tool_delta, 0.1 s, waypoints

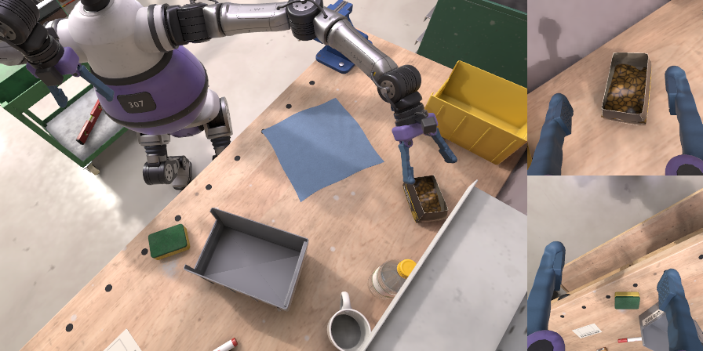R -476 512 492, 0 100 0, 100 0 6, 100. L 312 679 344, 35 59 -73, -90 0 -43, 100. Camera 783, -10 89 45, 99 11 0

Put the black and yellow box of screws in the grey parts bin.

R500500500 L493499530500500499500
